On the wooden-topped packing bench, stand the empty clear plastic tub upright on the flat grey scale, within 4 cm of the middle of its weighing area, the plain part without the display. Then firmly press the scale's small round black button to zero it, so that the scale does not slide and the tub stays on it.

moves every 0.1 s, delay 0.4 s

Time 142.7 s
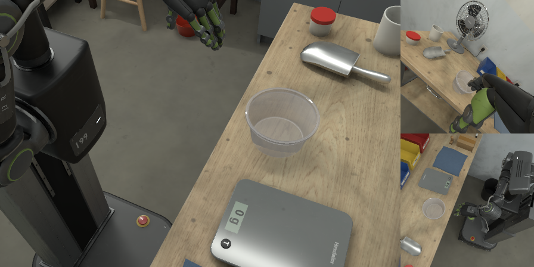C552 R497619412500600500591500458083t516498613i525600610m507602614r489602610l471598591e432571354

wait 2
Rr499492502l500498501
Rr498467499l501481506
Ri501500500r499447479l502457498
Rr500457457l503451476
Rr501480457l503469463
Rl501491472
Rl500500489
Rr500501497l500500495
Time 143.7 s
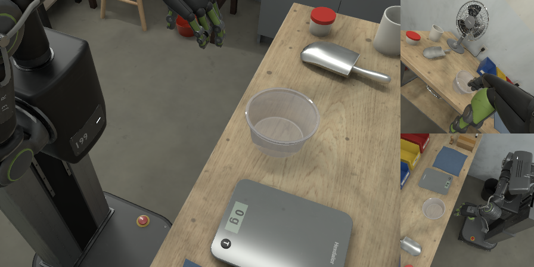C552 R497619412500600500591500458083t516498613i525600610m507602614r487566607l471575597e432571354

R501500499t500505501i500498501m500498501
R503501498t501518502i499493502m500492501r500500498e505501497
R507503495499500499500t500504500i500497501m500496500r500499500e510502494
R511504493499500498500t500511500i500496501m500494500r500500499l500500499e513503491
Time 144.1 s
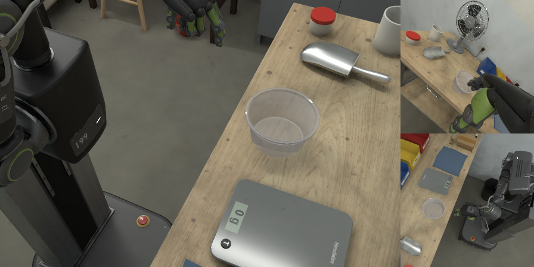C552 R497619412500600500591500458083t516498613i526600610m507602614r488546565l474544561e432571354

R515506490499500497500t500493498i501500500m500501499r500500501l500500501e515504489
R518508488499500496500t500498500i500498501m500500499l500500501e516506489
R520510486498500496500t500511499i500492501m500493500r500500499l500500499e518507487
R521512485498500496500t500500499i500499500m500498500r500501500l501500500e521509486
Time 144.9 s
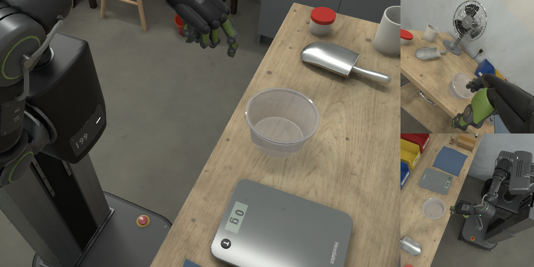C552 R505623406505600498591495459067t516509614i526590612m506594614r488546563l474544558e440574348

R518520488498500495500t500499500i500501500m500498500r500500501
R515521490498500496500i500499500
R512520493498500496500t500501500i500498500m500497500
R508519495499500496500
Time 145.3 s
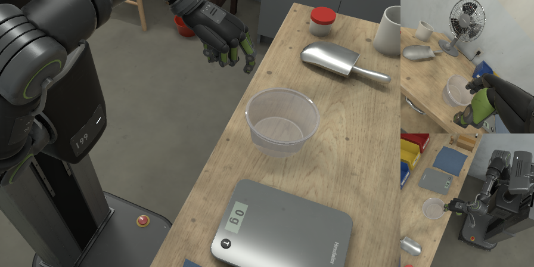C552 R513628401510599495590489459060t516513614i526589612m506589614r488546564l475544558e446577345

R504515497499500497500t500504500i500494501m500496500e505503502
R502510498t500509498i500501500m500496499r500500499
R501505500t502523495i500494501m500489498r500500498l501500498
Rt500499500i500499500m500499500r500501500l501500500
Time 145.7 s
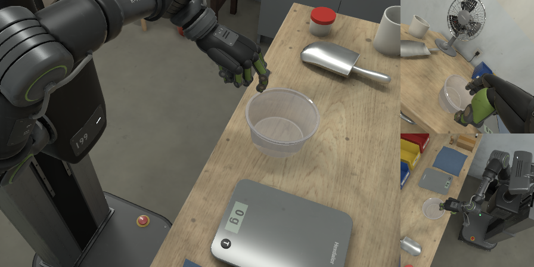C552 R520636396516598492590482459055t516515614i525587613m506586615r488546564l474544558e447577345

Rt499496501i500498500m500501500r500500501l500500501
Rt499489502i500499500m500504501
hold
R500500500t500499500i501500500m500499500
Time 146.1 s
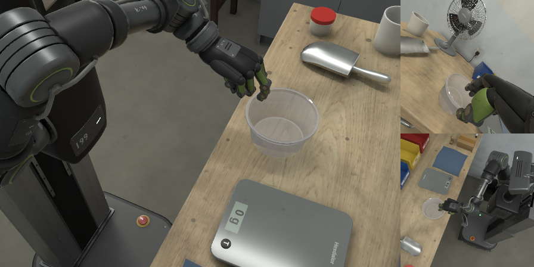C552 R522642394519598491589479459038t517527612i525583614m506578614r488546563l474544557e449578346

R501502500m500499500
R501505499t500503500i500498500m500497500
R502510499t500505500i500497500m500498500r500500499l500500499
R502513498t501515497i499493500m500494499r500500498l500500498
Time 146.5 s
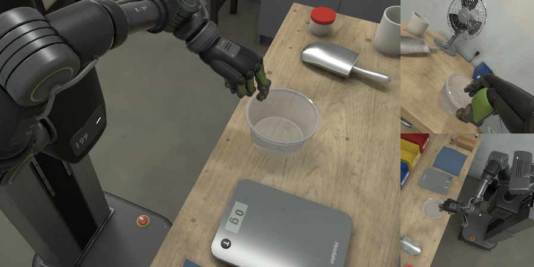C552 R522642395519598491589479459042t516521613i525579614m506580614r488546564l474544558e449578346

R503515498t500501500i500499500m501500500r500501500l501500500
R503516498t501509498i500494499m500495499r500500499l500500499
R503516499t499497501i500501500m500499500r500500501l500500501
R502515499t500504500i500496500m500497500
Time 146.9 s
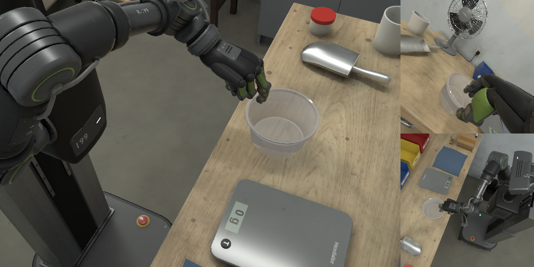C552 R523644394519598491589479460037t516523613i526575614m506578614r488546564l474544558e449579346

R502511499t501516495i499493499m500491498r500500498l500500499
R501507499t500497501i500502500m500500501r500500501l500500501
R501504500t499494502m500501501r500500501l500500501
R500501500i501506501l500500501
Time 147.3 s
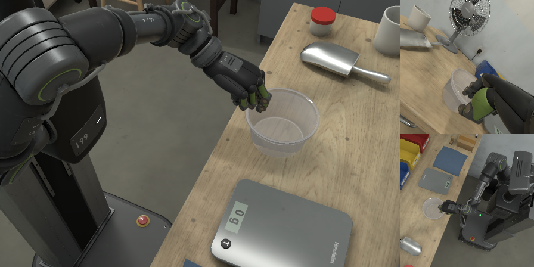C552 R524650393519598491589479459023t517531612i525568614m507573613r488546563l474544557e451580348

hold
hold
Rt500501500i501500500
Rt500506500i500496500m500495500
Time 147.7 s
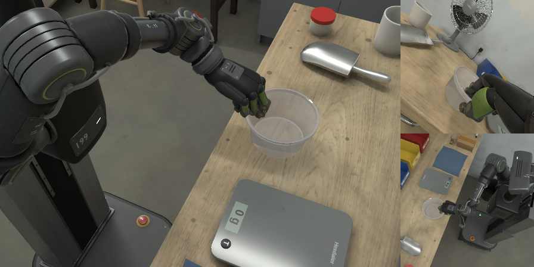C552 R525654393519598491589479460016t517535612i525566613m507570614r488546563l474544558e452580349

hold
Rt500505500i500495499m500495500
Rt500505500i500495499m500495500
Rt500505500i500495499m500495500
Rt500506500i500495499m500495500
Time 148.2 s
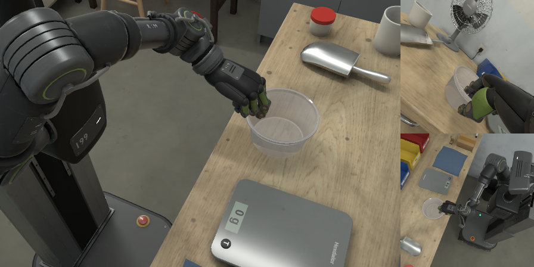C552 R525654393519598491589479460025t516530613i526570614m507571614r488546564l474544558e452580349

Rt500506500i500495499m500495500
Rt500504500i500499500m500495500
Rt501500499i500501500m500495500
Rt502510497i499497499m500497498
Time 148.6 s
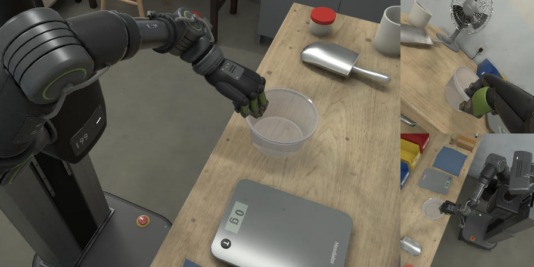C552 R525654393519598491589479459008t516537614i525560612m507564614r488546564l474544558e452580349

Rt503519494i499493498m499494497r500500498l500500498
Rt503526490i499491497m499492495l501500498
Rt504526489m499490495r500500498l501500498
R500501500500500500500t504523490i497489496r500500498l501500498
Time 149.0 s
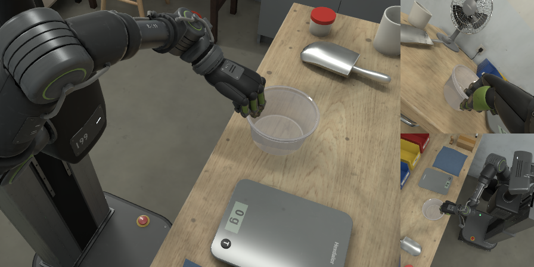C552 R525654393519598491589479459004t515539614i526558612m507560615r488546564l474544558e452580349

Ri497488496r500500498
Rt504521491m499488494r500500498l500500498
hold
R500501500i497487495r500500498l500500498
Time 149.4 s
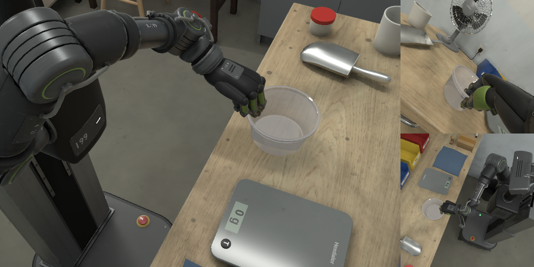C552 R525654393520598491589478459000t515543613i527559612m507561615r488546562l475544556e452580349

R500499500
R500496501
R499491501r500500498l500500499
R499486500e499499493
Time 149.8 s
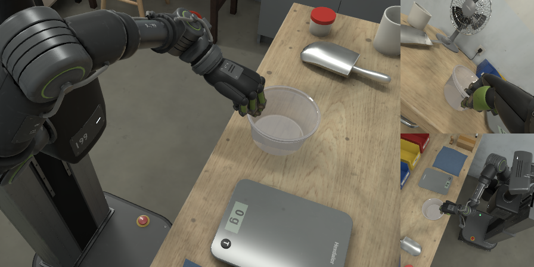C552 R525654393521597491589477459000t516544613i526559612m508560614r488546559l475544554e452580349

R499481499
R500478496
R500476492r500501499l500501499
R500476486
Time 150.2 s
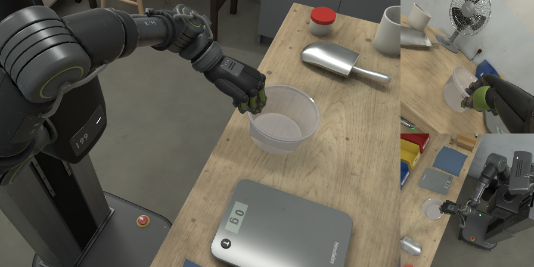C552 R525652393520597491589478460000t515544613i525559612m508560614r488546558l475544553e451580349

R500480478
R499486471e489498475
R499491466e488500472
R500494463e487501472
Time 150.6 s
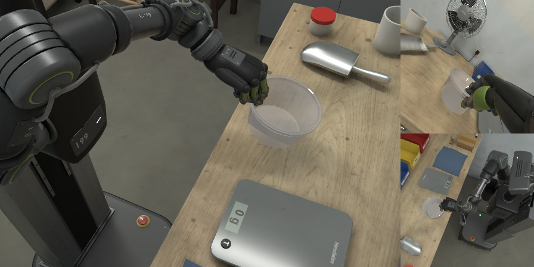C552 R525643391520598491589478459000t515544613i525558612m508560614r488547556l475544551e449578345

R500495462t506520492r500501499l500501500e486502473
R500496462e486503474
R500498462e486505474
R500500462e486507475
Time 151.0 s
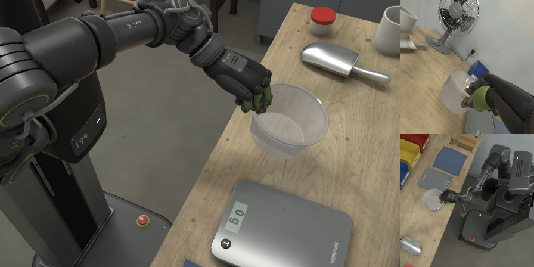C552 R525637379520598491589479460000t515544613i525558612m508560614r488547556l475545551e444577335

R500501463
R500502464
R500503466
R500505467
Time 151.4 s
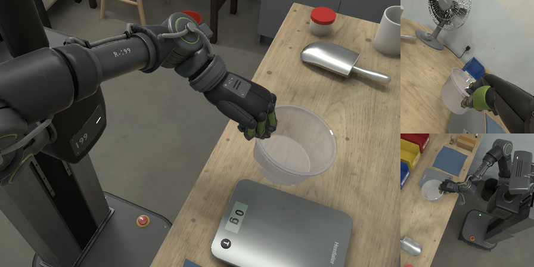C552 R525636365520598491589479460000t515544613i525559612m508560614r488548555l474546551e438579324

R500505470
R499506472e490511483
R499507476
R500508480
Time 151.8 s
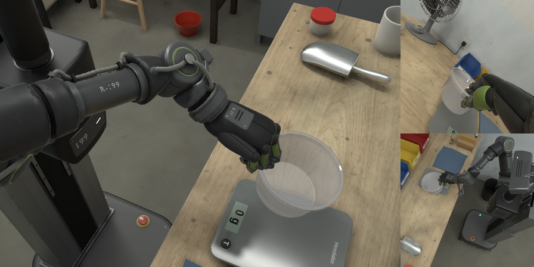C552 R525638349520598491589479460000t516544613i525559612m508560614r488548555l474546551e433582315

R501508485
R500509489
R500508494
R500505498
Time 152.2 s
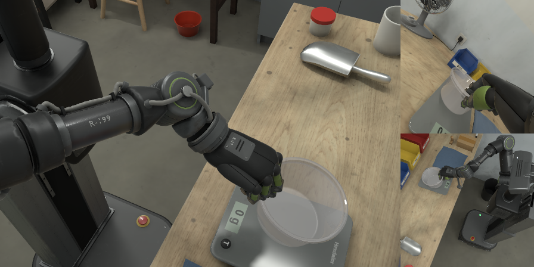C552 R525640337520598491589479460000t516544613i525559612m508560614r488548555l474546551e428586308

R501502500
hold
hold
hold
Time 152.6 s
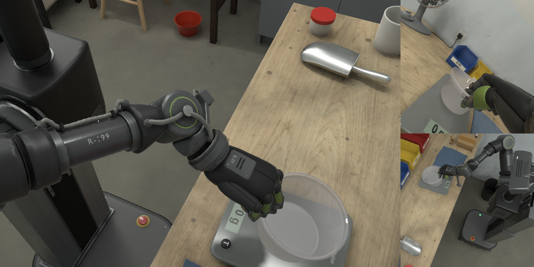C552 R525644333519598491589479460000t516544613i525559612m508560614r488548555l474546551e427588306

hold
hold
R499499502
hold
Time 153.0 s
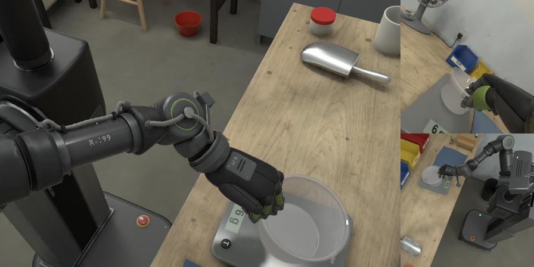C552 R525644333520598491589479460000t516544613i525559612m508560614r488548555l474546551e427588306

R500498502
hold
Rt506520492m498488495
hold
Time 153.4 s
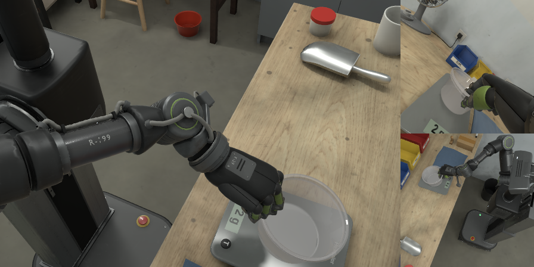C552 R525644333520598491589479459000t516544613i525559612m508560614r488548555l474546551e427588306

R500500501
R499501502499500499500
R499502502
R499502502499500498500
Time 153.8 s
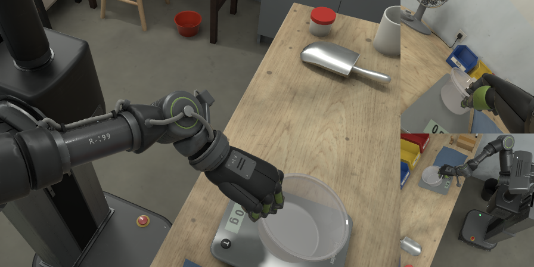C552 R525644333520598491589479459000t516544613i525559612m508560614r488548555l474546551e427588306

R499504502499500497500
R498505501498500496500
R498506501497500495500
R498506502498500495500
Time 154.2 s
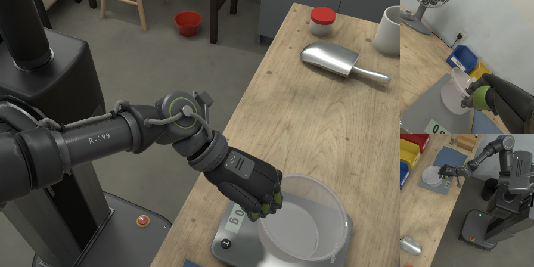C552 R525645333521597490589477460000t516544613i525559612m509559614r488548555l474546551e427588306

R498507502498500495500m497488494
R498506502498500496500
R498505501498500497500
R499503501499500498500
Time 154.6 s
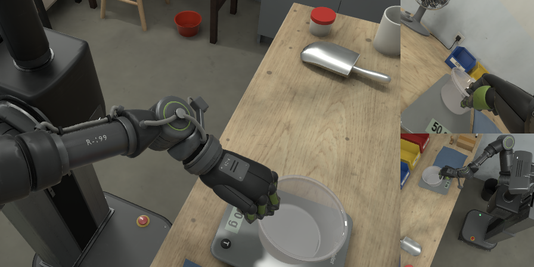C552 R524646334525596488587472460000t516544613i525559612m509559614r488548555l474546551e427588306

R499503501m499489495
hold
hold
hold
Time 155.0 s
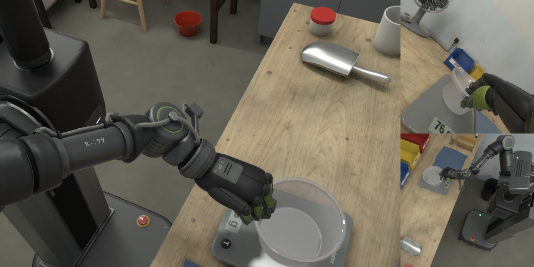C552 R524649334532594485585465461000t516544613i525559612m506559614r488548555l474546551e427588306

hold
hold
R501500500
Rt504520492m500490495
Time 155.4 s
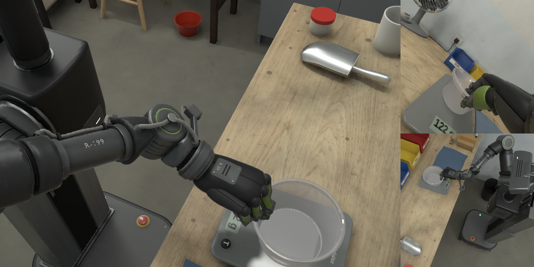C552 R523649334532593485585464461000t516544613i525559612m506559614r488548555l474546551e427588306

hold
hold
R500500501499500500500t503514495i499491497m499492497
Rt501504499i500497499m499498499
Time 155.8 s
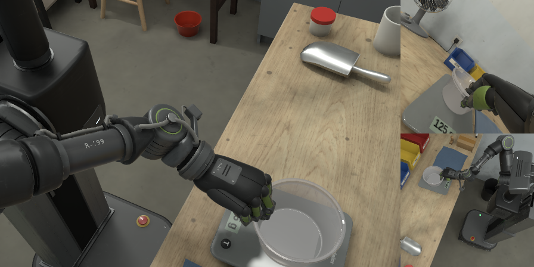C552 R523649334532593485585464461000t516544613i525559612m506559614r488548555l474546551e427588306

R500500501500500500500t500499500i500501500m499501500
Rt500499500m500501500
Rt500498500i500501501m500502500
Rt500498500i500502501m500502500
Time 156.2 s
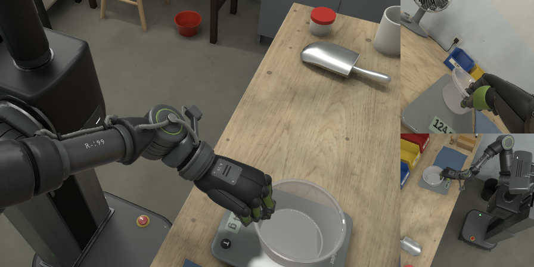C552 R523650334533593485585464461000t516544613i525559612m507560614r488548555l474546551e427588306

Rt500492500i500506501m500506500r500500501l500500501
Rt500487500i500512501m500511500r500498503
Rt500487500i500512501m500510500r500498506l500499504
Ri500507501m500507500r500500504l500499503
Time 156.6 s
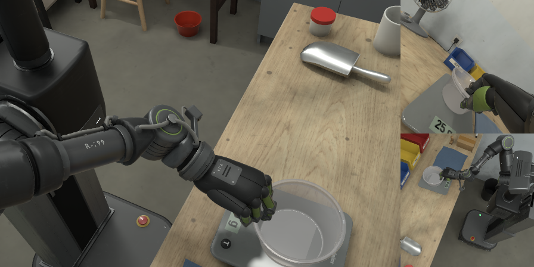C552 R523650334532593485585464461004t516541614i525562613m507562614r488548555l474546551e427588306

Rr500500502l500498503
Rr500500503l500499503
Rl500500503
Rl500500502
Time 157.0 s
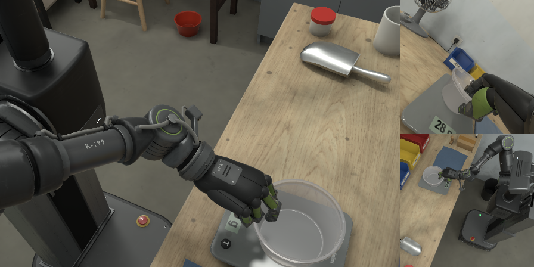C552 R523650334532593485585464461027t516529614i525573614m507572614r488546560l474545554e427588306

hold
hold
R500498501
R499495502
R498491502
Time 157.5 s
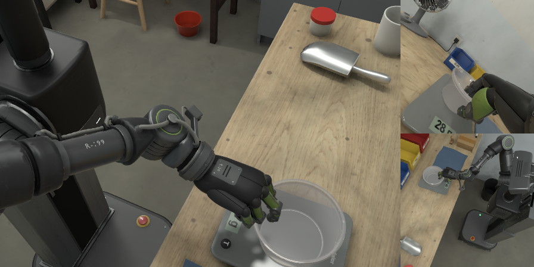C552 R523650334532593485585464461031t516527614i525573614m507574614r488546563l474544557e427588306

R497488503500500501500
R497485503501500502500e494500499
R496483503e494504495
R494481502501500502500e493508491
R492481500e492511489
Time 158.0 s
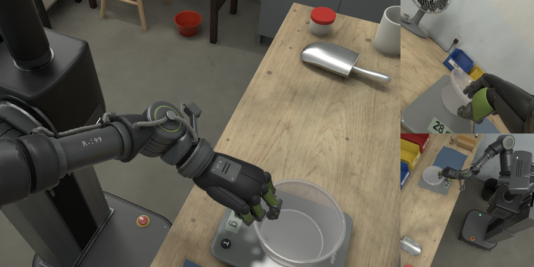C552 R523647334532593485585464461031t516527614i525573614m507574614r488546563l474544558e426588306

R489484497501500502500e489514487
R485488493501500502500e485514487
R484495490501500502500e484517486
R484499488500500502500e485521485
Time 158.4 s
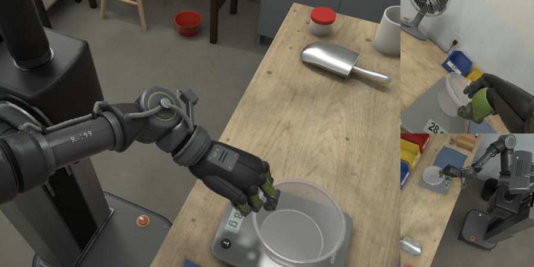C552 R521640334530594486586467461031t516527614i525573614m507574614r488546563l474544558e424589304

R485503488500500502500
R486503489500500502500
R488502491
R490502493501500502500e491515493
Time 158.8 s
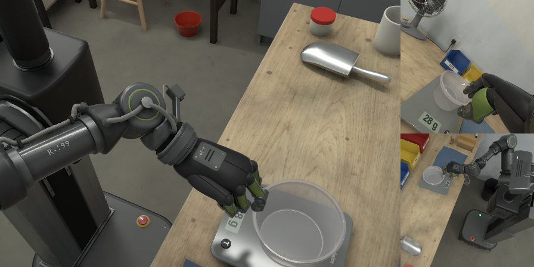C552 R515637331528595488587469460031t516527614i525573614m507574614r488546563l474544558e418595299

R493502495e495515493
R496502496e497511495
hold
hold
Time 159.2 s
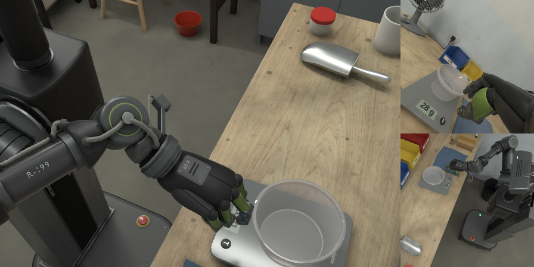C552 R509638326526596488587471460031t516527614i525573614m507574614r488546563l474544558e412602294

hold
hold
Rt501499500i500502500
Rt513505500i501509500m500504501r500500501
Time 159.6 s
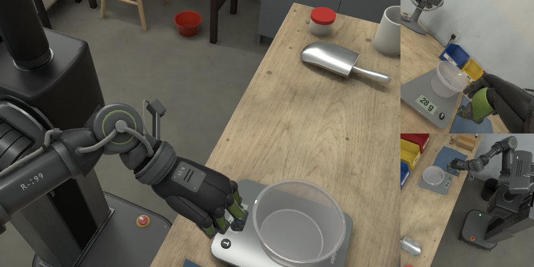C552 R508639325525596489588473460031t516527614i525573614m507574614r488546563l474544558e410607292

Rt536520493i502532494m500522501r500499513l500500505
Rt544537480i503545485m499546492r497522538l496508524
Rt532549466i502546474m498550484r494564536l487537534
Rt503550462i501530477m498537481r494580512l482562517
Ri501514486m499519487r497564485l487559495
Rt490515489i500503497m499509493r500523488l495529489
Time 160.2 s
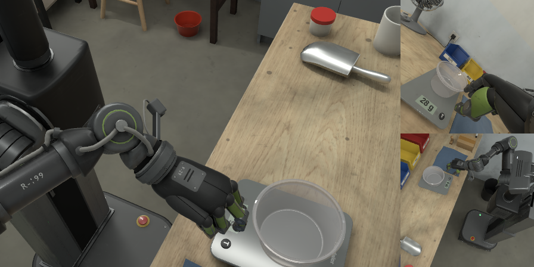C552 R508638325525596489588473460035t532532613i526585613m507582616r488545567l474543559e410607292

Rt494503500i497494506m499499500r500505495l500510491
Rt495490507i492469519m499469514r501482511l501499501
Rt490479511i493443521m500430504r503446510l506469511
Rt481469508i497436511m501425476r505425484l513441498
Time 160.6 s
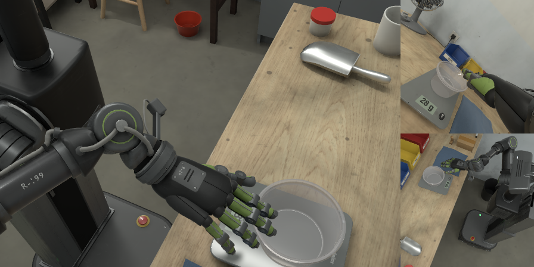C552 R508638325525596489588473460029t564584576i528627592m505631600r482615602l459591592e410607292

Rt472464499i499457501m502450461r505442463l513443475
Rt479475497i500480497r503474465l504468467
Rt487485496r501495483l504492481
Ri501497499m500499496r500499495l503499494
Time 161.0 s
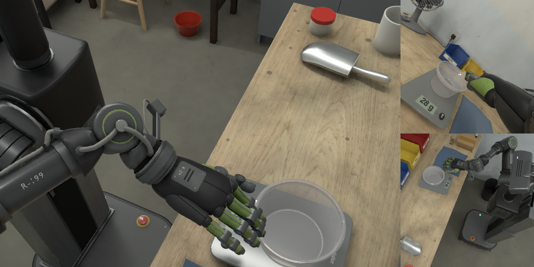C552 R508638325525596489588473460000t552583577i521599610m504600610r483604604l459600588e410607292

R500500501t495499497r500500496l501500496
R500503501t498500498i500498499
R500507501
R500513501
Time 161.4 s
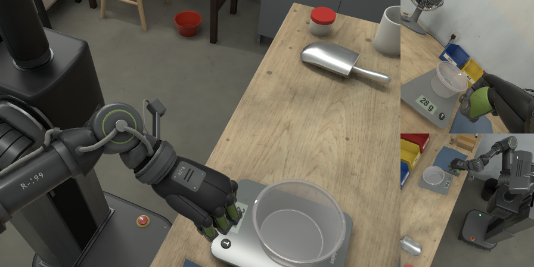C552 R508638325525596489588473460000t530550580i520558611m506550573r488546569l471544563e410607292

R500518500
R500522500
R500524500
R501525501
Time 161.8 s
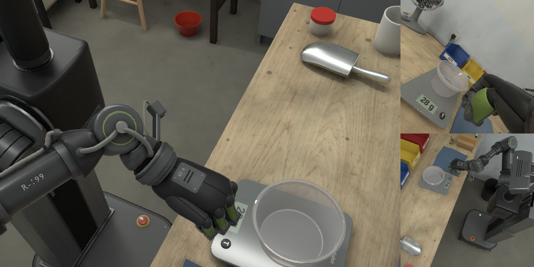C552 R508640325525596489588473460000t523545578i521552610m506550571r488546564l473544558e410607292

R502524500
R503522500
R502520500
R501515500
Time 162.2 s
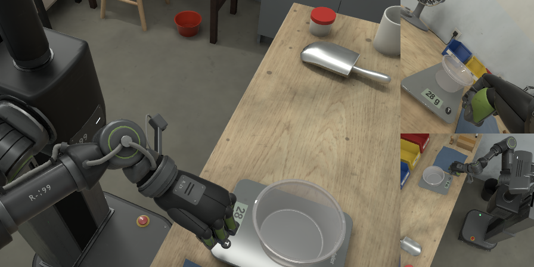C552 R508647324525596489588473460000t523545578i521552610m506550570r488546564l473544558e411609291

R501510500
R501505500
hold
hold
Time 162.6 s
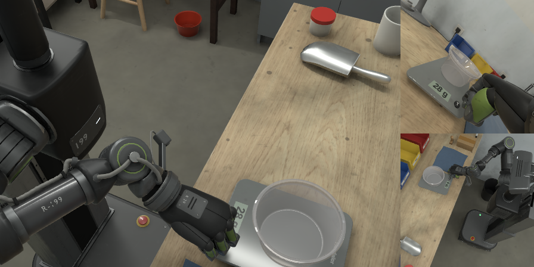C552 R509656324525596489588473460000t523545578i521552610m506550570r488546564l473544558e413611290

hold
hold
hold
R500499501
